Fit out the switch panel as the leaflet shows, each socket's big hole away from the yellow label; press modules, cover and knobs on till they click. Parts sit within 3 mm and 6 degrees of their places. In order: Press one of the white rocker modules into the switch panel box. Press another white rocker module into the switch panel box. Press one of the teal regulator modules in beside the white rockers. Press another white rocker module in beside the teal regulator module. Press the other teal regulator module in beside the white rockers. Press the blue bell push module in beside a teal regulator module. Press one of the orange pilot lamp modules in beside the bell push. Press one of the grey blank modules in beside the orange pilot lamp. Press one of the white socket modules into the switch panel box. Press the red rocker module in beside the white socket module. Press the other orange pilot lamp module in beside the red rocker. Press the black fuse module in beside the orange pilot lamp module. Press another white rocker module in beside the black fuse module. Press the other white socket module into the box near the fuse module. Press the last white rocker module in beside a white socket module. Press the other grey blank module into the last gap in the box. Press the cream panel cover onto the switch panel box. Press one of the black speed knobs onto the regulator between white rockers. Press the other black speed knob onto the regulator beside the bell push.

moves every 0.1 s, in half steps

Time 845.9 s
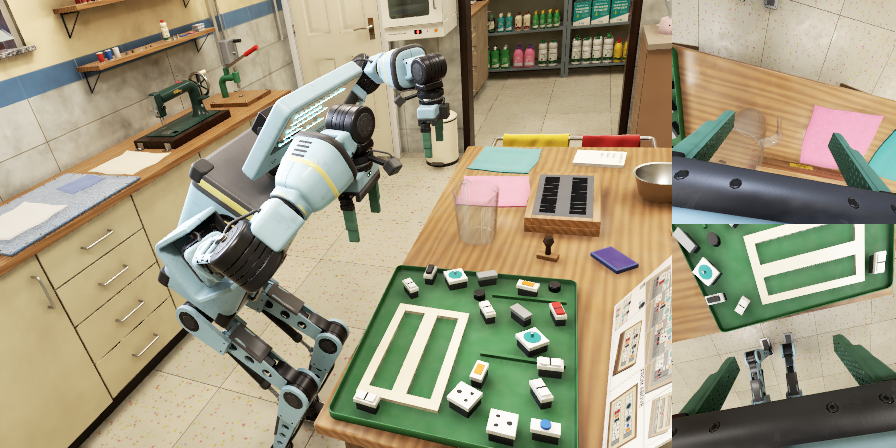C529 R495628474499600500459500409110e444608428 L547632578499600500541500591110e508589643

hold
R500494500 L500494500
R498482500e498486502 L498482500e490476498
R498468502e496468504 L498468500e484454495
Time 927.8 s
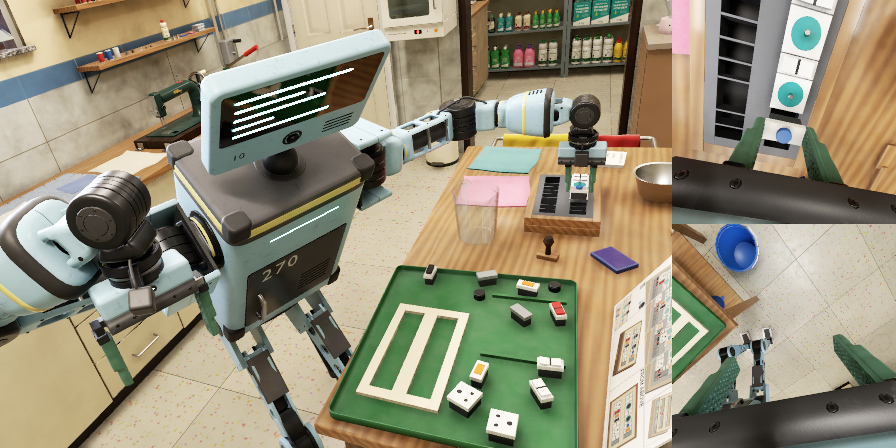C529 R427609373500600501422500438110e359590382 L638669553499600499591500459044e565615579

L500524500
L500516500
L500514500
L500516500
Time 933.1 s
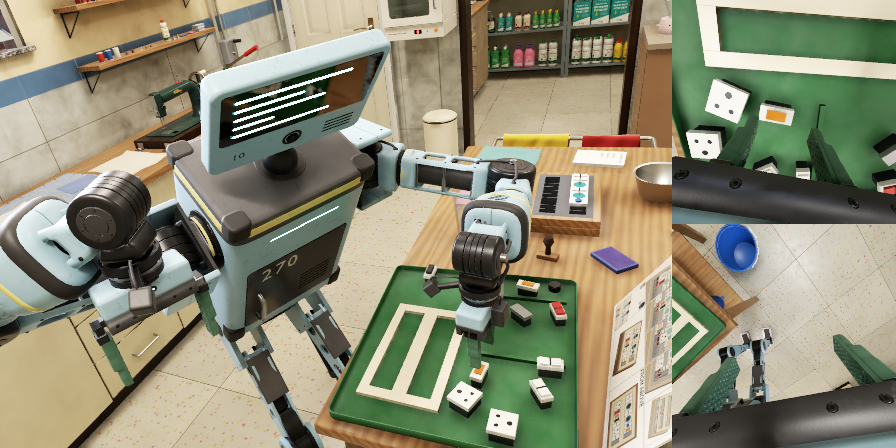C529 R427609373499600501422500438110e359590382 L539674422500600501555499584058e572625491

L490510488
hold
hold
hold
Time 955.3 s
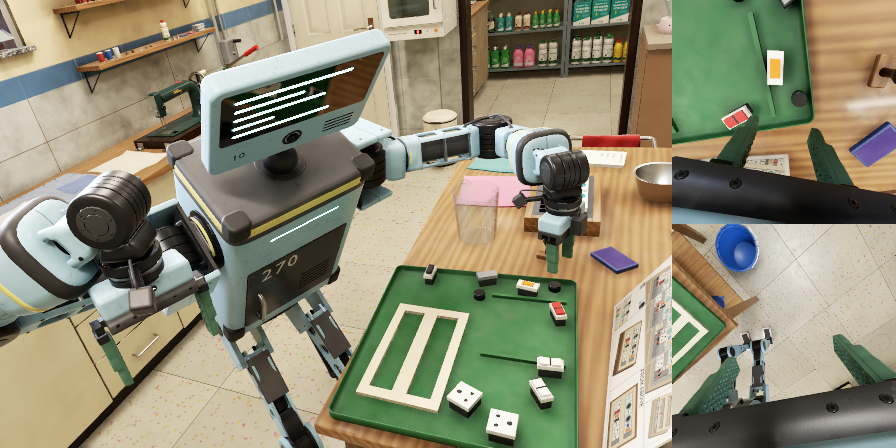C529 R427609373499600501422500438110e359590381 L592666470500600499568500573058e579619549

L446502404500456500500
L446500404500454500500
L446500406498454502500
L446500406498454502500
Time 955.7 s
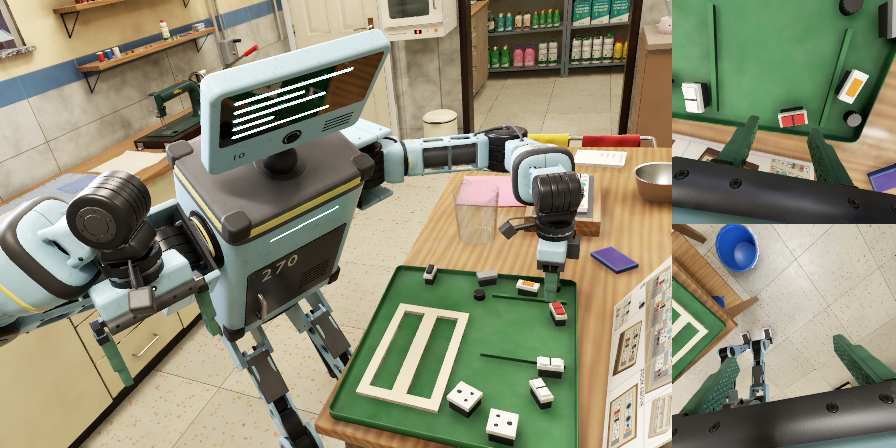C529 R427609373499600501422500438110e359590381 L581666450500600499540500591058e582620529

L446500406498454500500e494500402
L446500404498454500500e488496401
L446500404498456500500e482496403
L446500404500456500500
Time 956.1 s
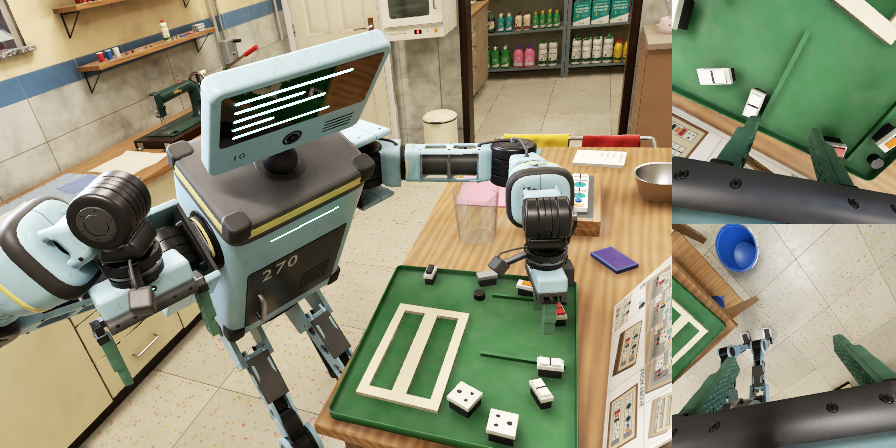C529 R427609373499600501422500438110e359590381 L569666429501600500508500600058e580620508

L446500406500454500500
L446500406498454500500
L446500406498456500500
L446500406498456502500
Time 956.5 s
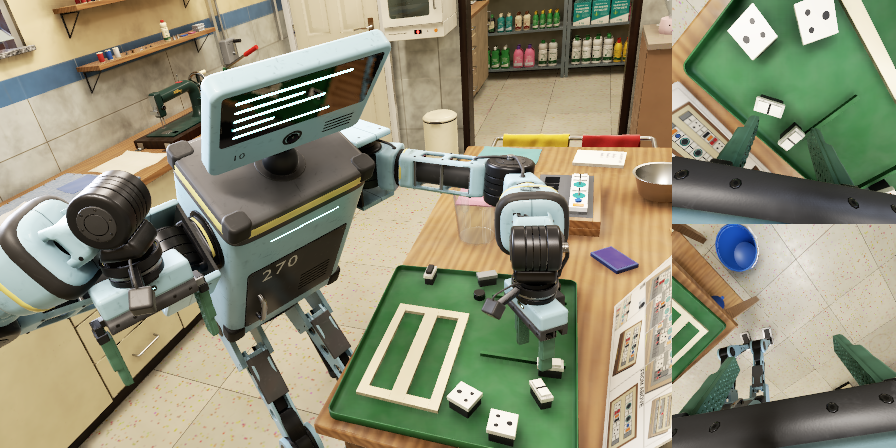C529 R427609373499600501422500438110e359590381 L557666408501600500474500597058e571620486

L446500406498454500500e438490409
L448500404498454500500e428488409
L452500410498458500500e423488417
L455500418498462500500
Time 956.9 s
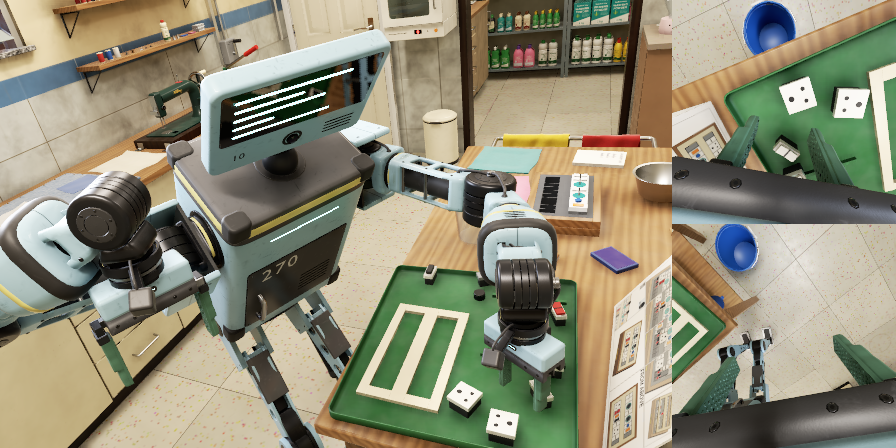C529 R427609373499600501422500438110e359590381 L546666389500600500444500583058e556618467

L465498433498470500500
L472500451498478500500
L483500467498484500500
L491500478498490498500
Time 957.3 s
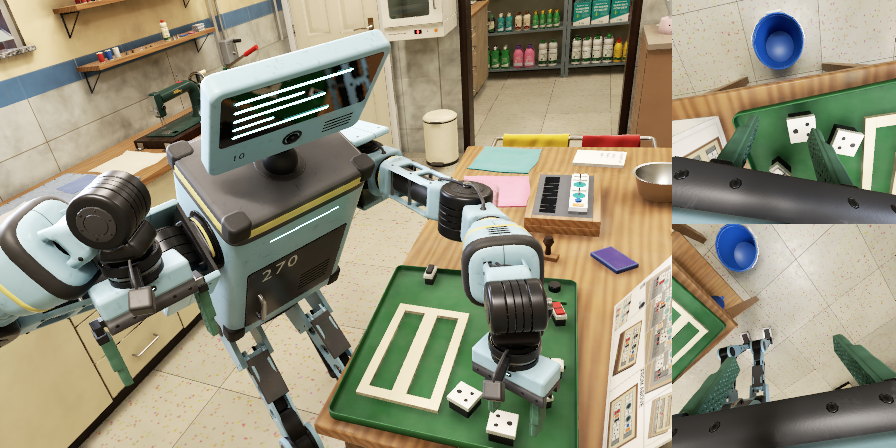C529 R427609373500600501422500438110e359590381 L541666379500600500432500573058e542617457

L496500488500494498500
L498500496500498500500
hold
hold
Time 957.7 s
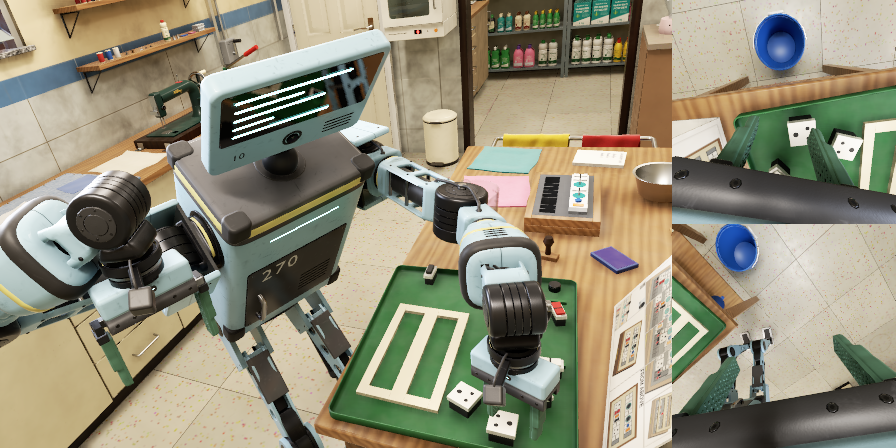C529 R427609373500600501422500438110e359590381 L540666378500600500431500572058e539617455

hold
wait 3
L500502498
hold
hold
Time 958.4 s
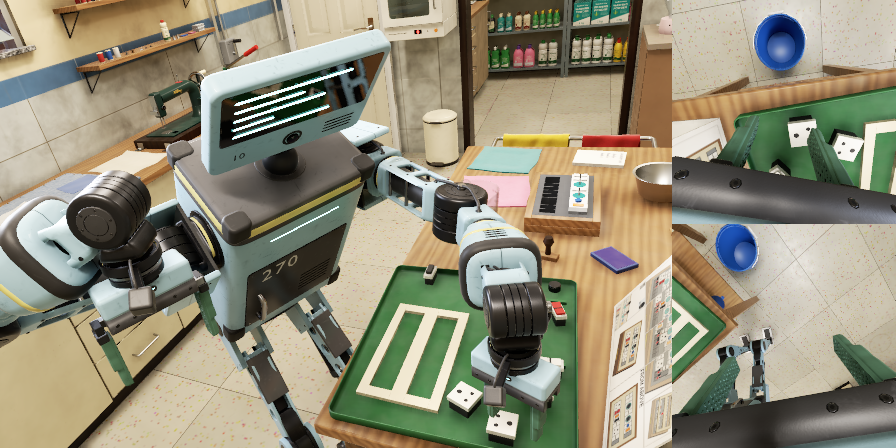C529 R427609373500600501422500438110e359590381 L540667378500600500431500572058e539617455

hold
B496501500
B485505500
B469510500
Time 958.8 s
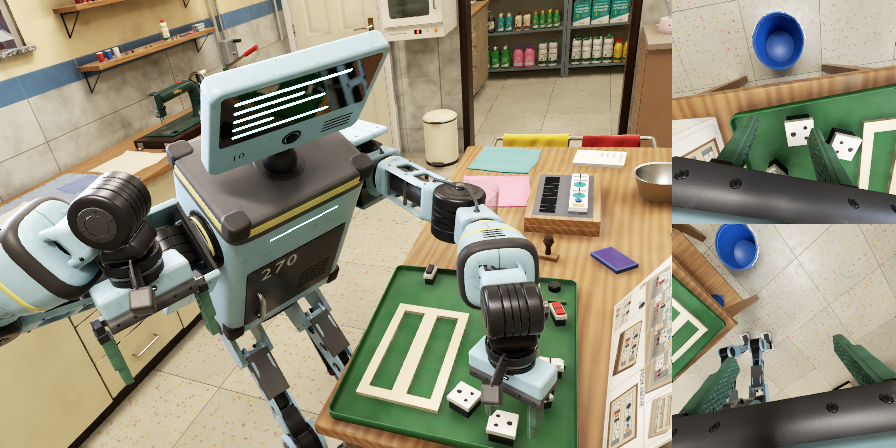C529 R426610376499600501422500438110e359590384 L539667381500600500431500572058e538617457

B456513500
B450515500
B450515500
B458513500
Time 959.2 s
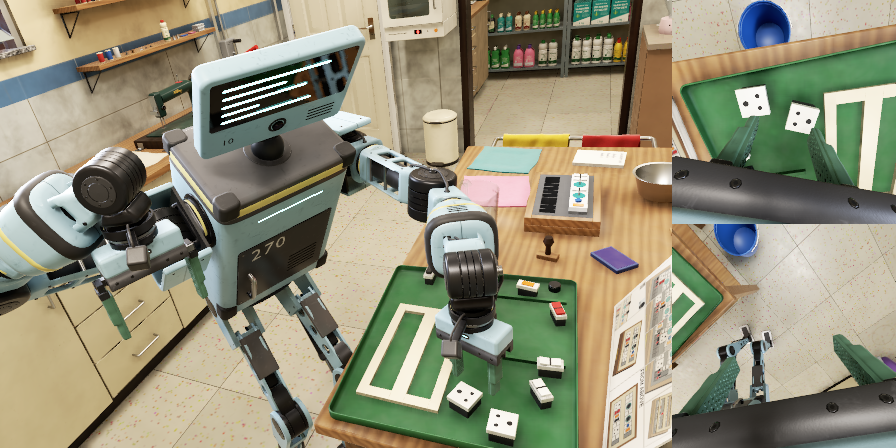C529 R417609398500600501422500438110e351590403 L530666402500600500431500572058e530617477

B471509500
B487504500
L502504494
hold
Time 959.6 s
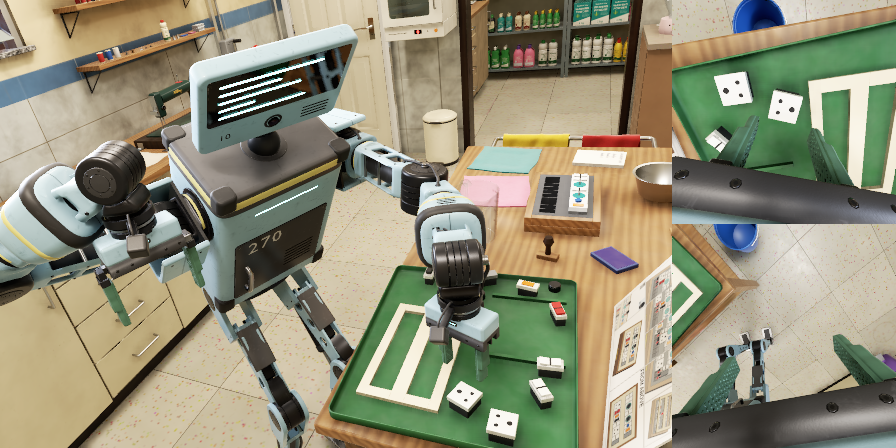C529 R416609402500600501422500438110e348590411 L529667407500600500431500572058e527617485

hold
hold
hold
hold
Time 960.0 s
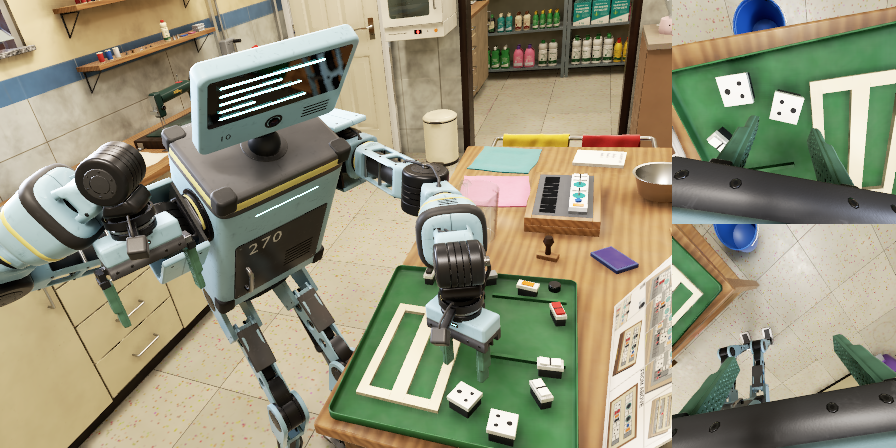C529 R416609402500600501422500438110e348590411 L529666407500600500431500572058e527617484

hold
hold
hold
L494532500
L490562500500502502500
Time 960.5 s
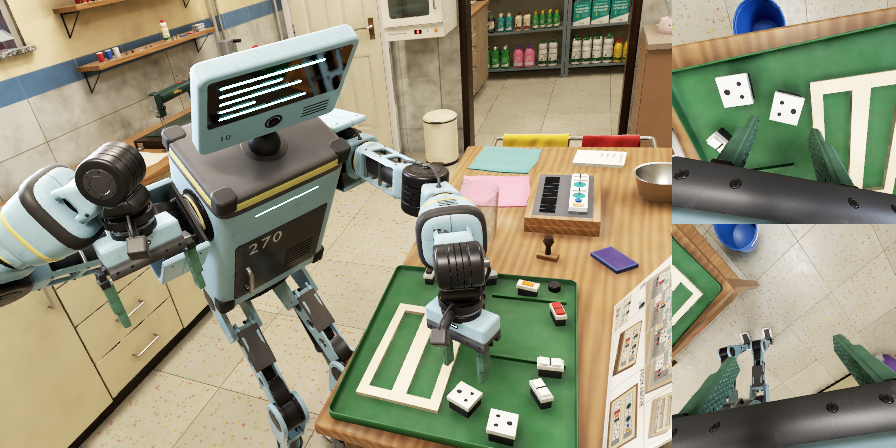C529 R416609402500600501422500438110e348590411 L528669407500600500431501572058e527618484

L492574500
L498564500
L500542500
L500520500
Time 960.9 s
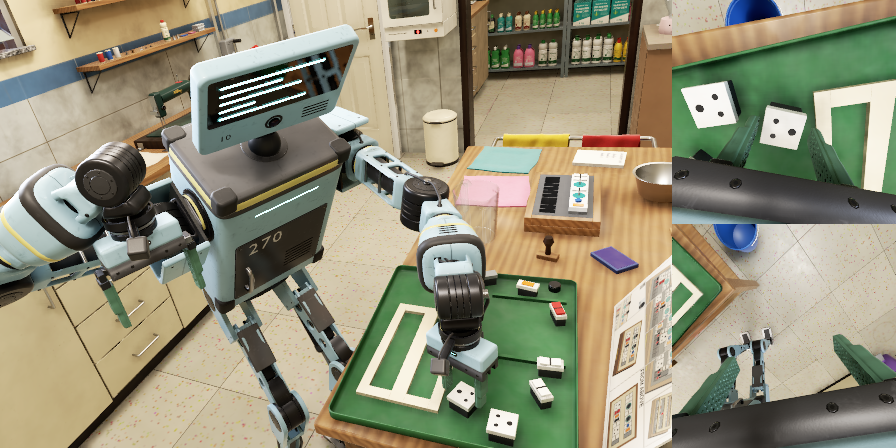C529 R416609402500600501422500438110e348590411 L527682407499600500431500573058e526625484

hold
hold
hold
L500500500500500500460
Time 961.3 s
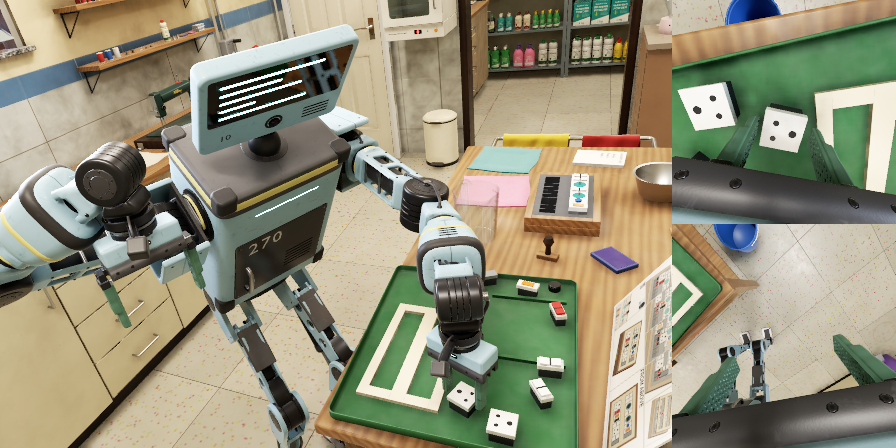C529 R416609402500600501422500438110e348590411 L527683407500600500431500573058e526626484

L500500500500500500460
L500500500500500500460
L500500500500500500490
L500500500500500500490
L500500500500500500490
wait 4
L500478500
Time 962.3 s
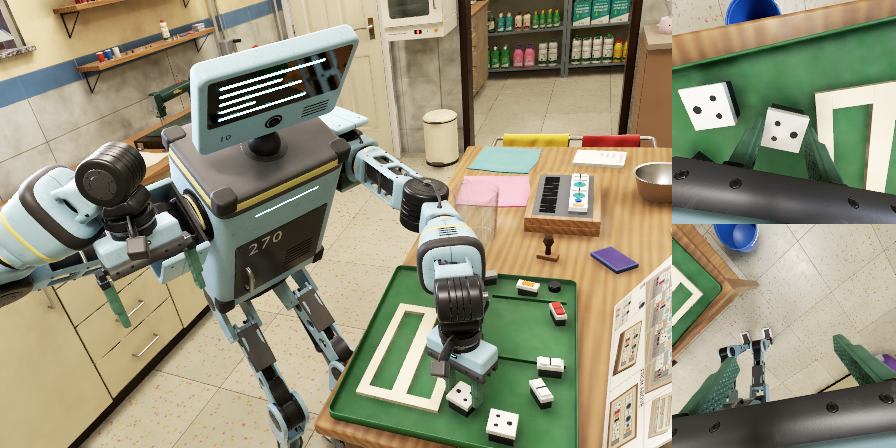C529 R416609402500600501422500438110e348590411 L527683407500600500431500573044e526626484

L500452500
L504428506500508500500
L511418518500520500500e533456515
L526426543500528500500
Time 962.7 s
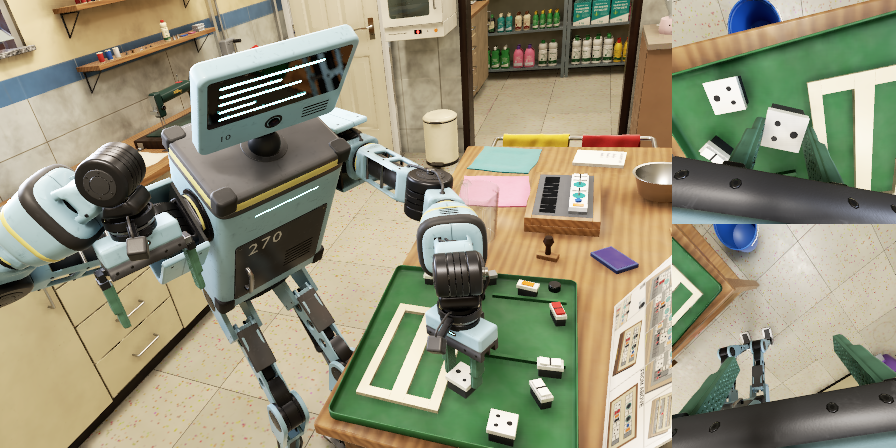C529 R416609402500600501422500438110e348590411 L528669409500600499437500577044e530619486

L539446568500534500500
L549470584500536502500
L553486588502536502500
L552498592502536500500e575504583
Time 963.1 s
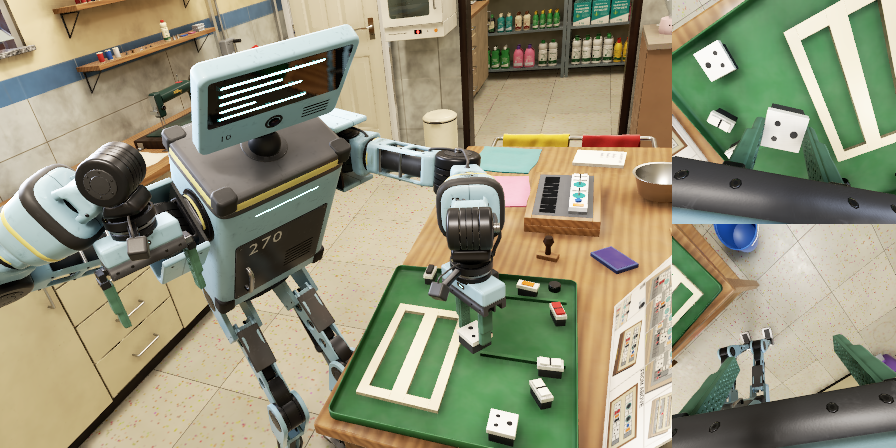C529 R416609402500600501422500438110e348590411 L538661425500600499459501591044e549618501

L552500592502538500500e567500585
L552502592502538500500
L552502592502538500500
L552502592500536500500
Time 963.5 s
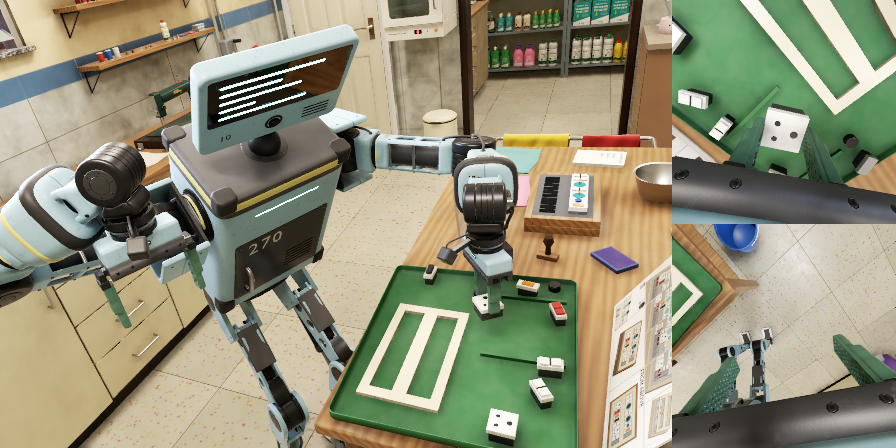C529 R416609402500600501422500438110e348590411 L549661445500600499486501599044e562618520

L554502592500536500500
L554500590502536500500
L552500590502536500500e524496591
L552502590502536500500e518496591
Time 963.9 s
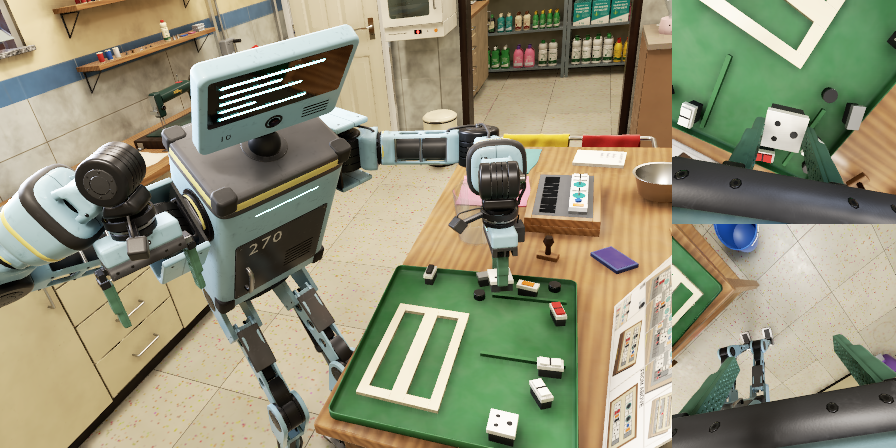C529 R416609402500600501422500438110e348590411 L560661464500600499513501599044e569619540

L552500590500536498500e512498591
L552500590500538498500e506498590
L552500590500538500500e502494592
L552500590502536500500
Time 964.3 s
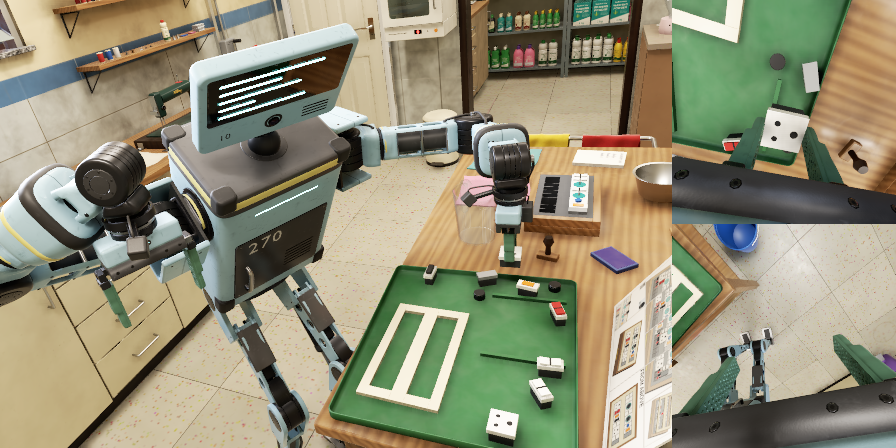C529 R416609402500600501422500438110e348590411 L572661484500600499540501592044e570618561

L552500590502536500500
L552498590500536498500
L554500592500536498500
L554500590502536500500
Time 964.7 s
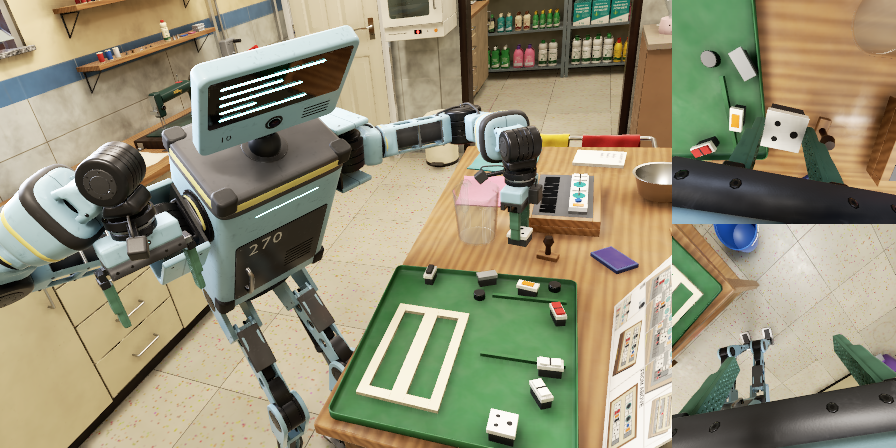C529 R416609402500600501422500438110e348590411 L583661504500600498563501578044e568618579

L552502590502538500500
L552500590500538500500
L552500590500536498500
L552500590502536498500
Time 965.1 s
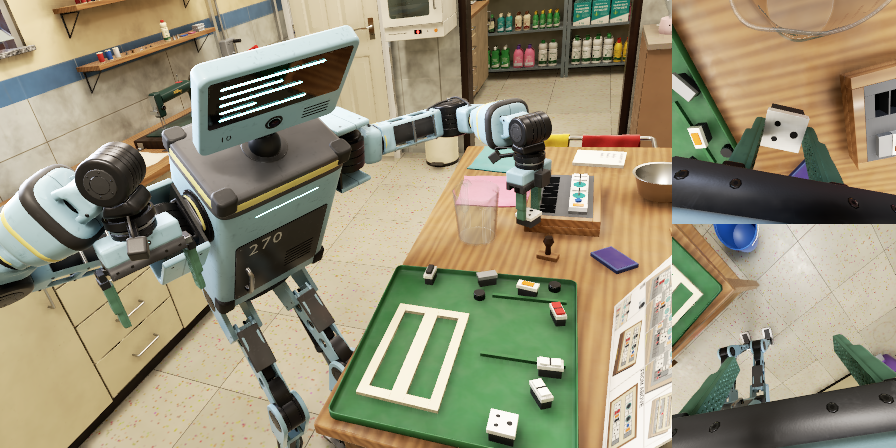C529 R416609402500600501422500438110e348590411 L594662523499600498582502558044e563617593

L552500590502538500500
L552500592502538500500
L552500592500536500500
L554500590500536498500
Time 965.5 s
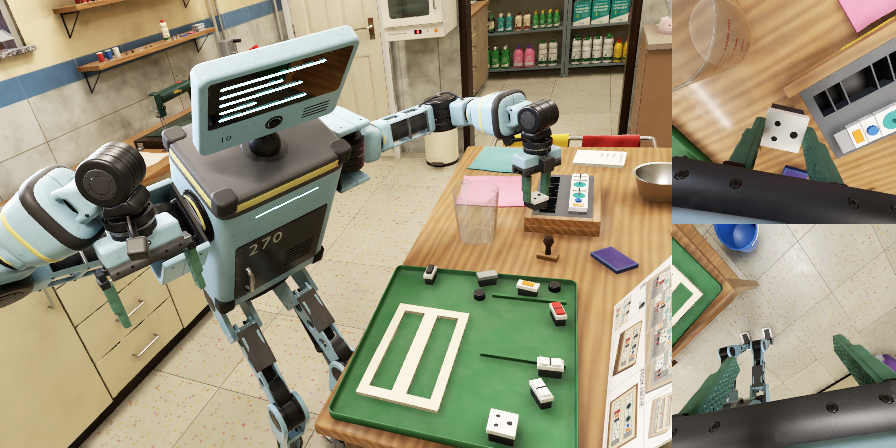C529 R416609402500600501422500438110e348590411 L605662543498600498594502533044e557615602

L554500590500538498500
L552500590502538500500
L552500592502536500500
L552500590502536498500
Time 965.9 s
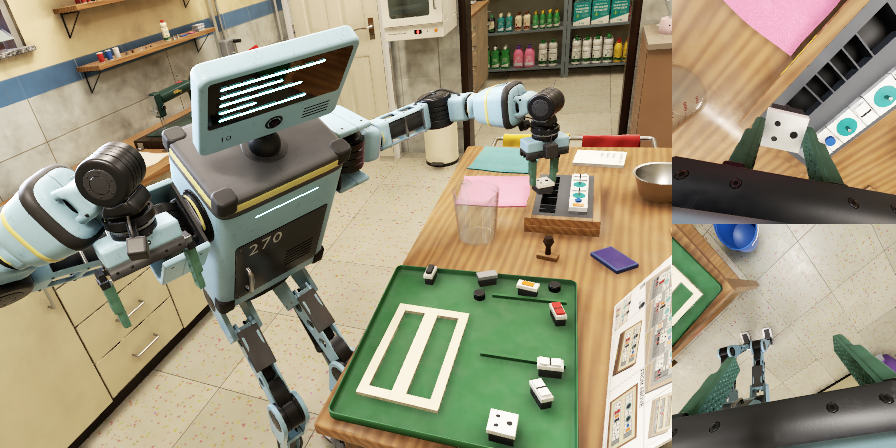C529 R416609402500600501422500438110e348590411 L617662562498600498600502507044e555614606

L552500590502538498500
L552506590502538500500
L551512588502536500500
L547518580502534500500
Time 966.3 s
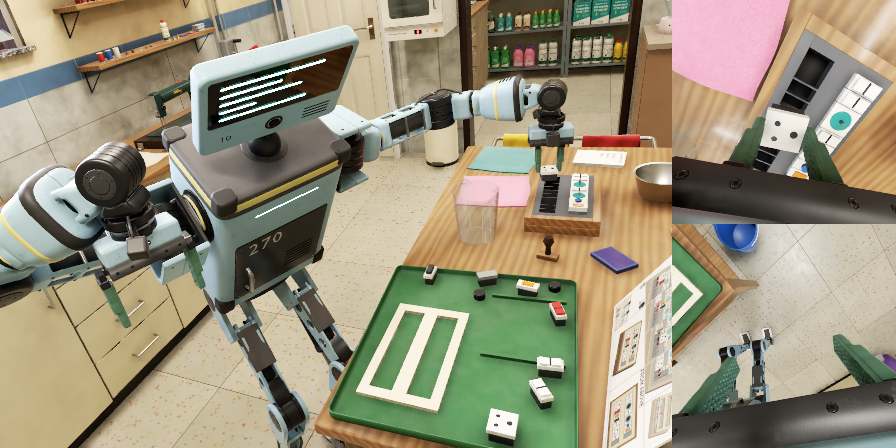C529 R416609402500600501422500438110e348590411 L628663582498600499598502479044e556615605

L539522568500530500500
L530524549500522498500
L521520535502516498500
L513514521502512500500
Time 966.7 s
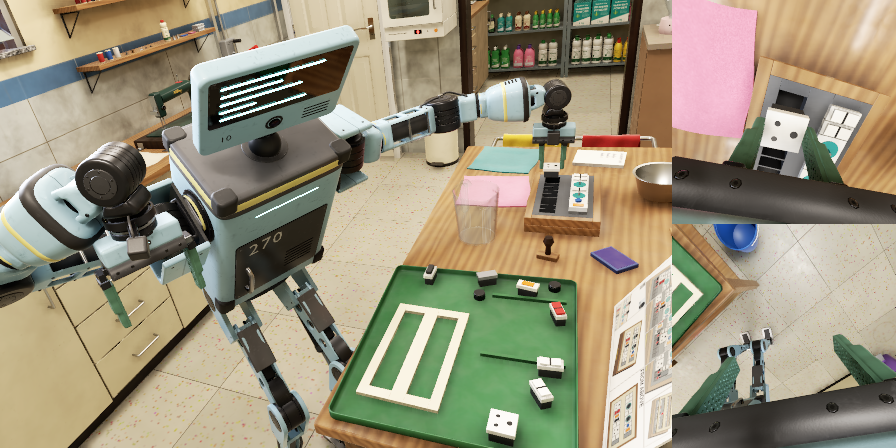C529 R416609402500600501422500438110e348590411 L634668593498600499593501463044e559617600

L510508512
L504504506500504500500
hold
L500500500
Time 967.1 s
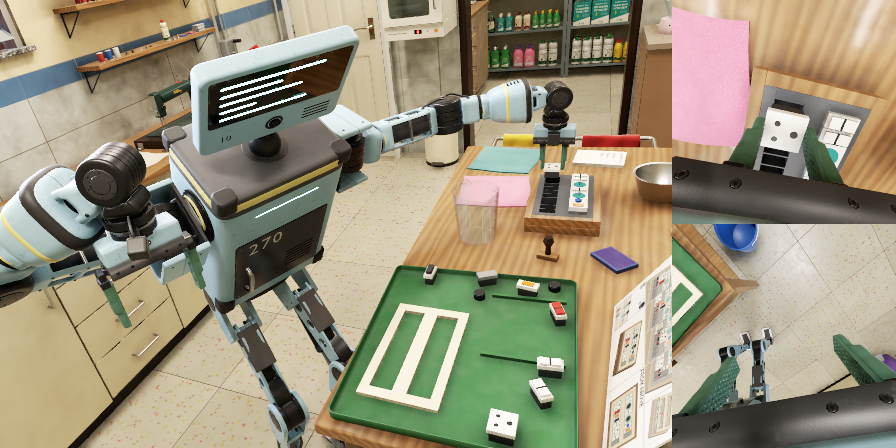C529 R416609402500600501422500438110e348590411 L636669595498600499591502459044e560617599

hold
hold
L502508500500498498500
L504516500
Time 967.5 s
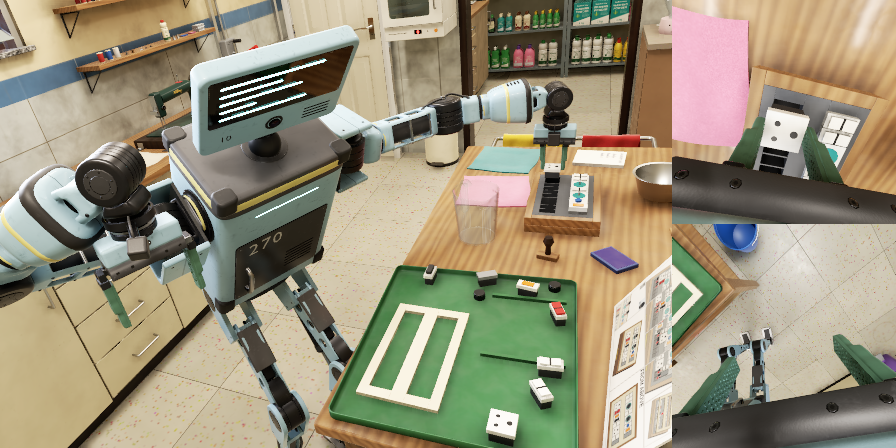C529 R416609402500600501422500438110e348590411 L636670595498600499592501460044e560617599

L502516500
L502512498
L500514500
L500516500
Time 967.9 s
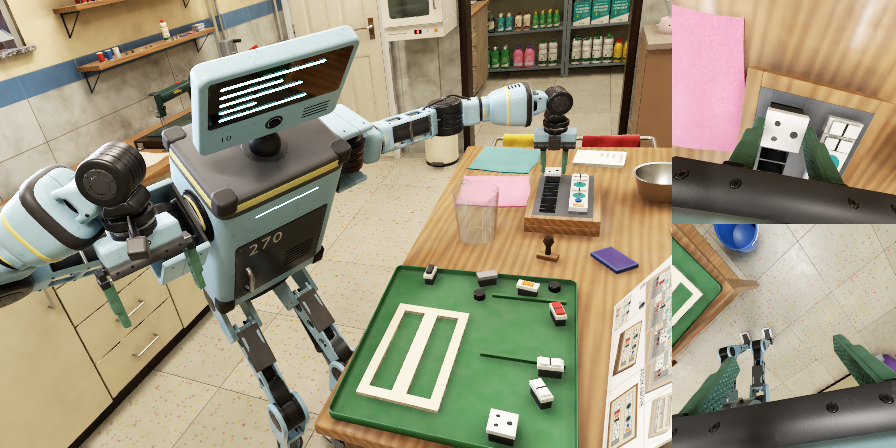C529 R416609402500600501422500438110e348590411 L636673595499600499592501460044e560618598

L500520500
L500522500
L500524500502500500500
L500522500
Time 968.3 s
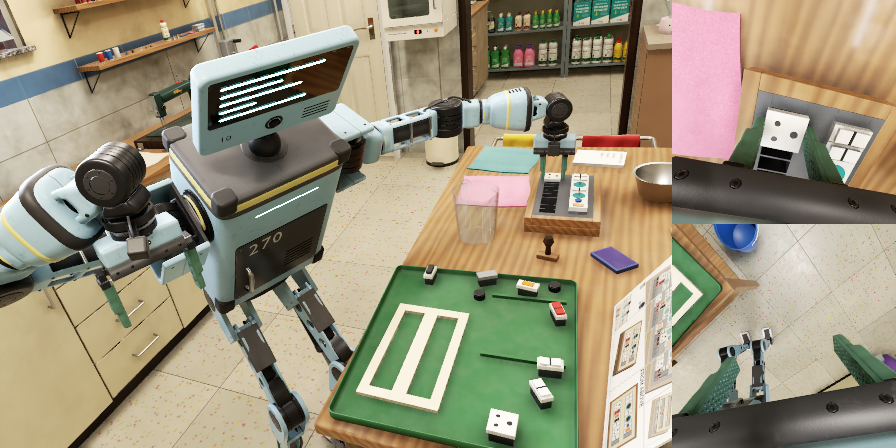C529 R416609402500600501422500438110e348590411 L636678595499600499592501460044e560619598

L500518500
L502518500
L502510500
L502500500
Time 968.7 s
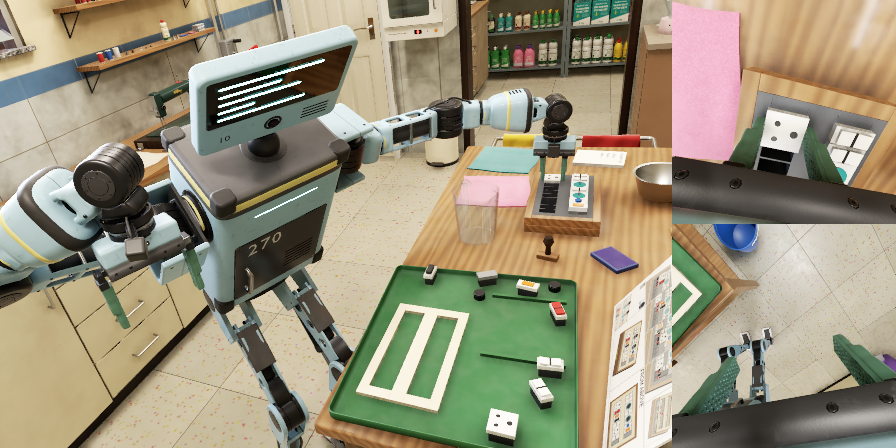C529 R415609402500600501422500438110e348590411 L636678595499600500592501460044e560619597

L500498500
hold
hold
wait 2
L500498500500500500514
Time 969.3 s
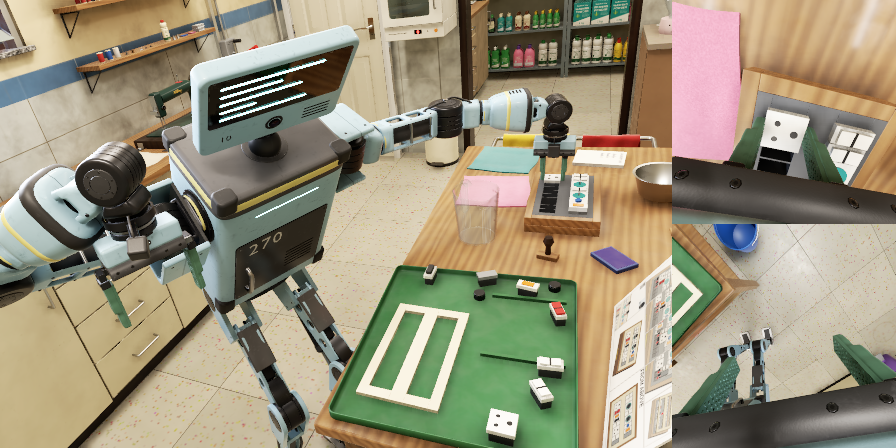C529 R416609402500600501422500438110e348590411 L636678595499600500592501460044e560619598

hold
hold
hold
L500488500
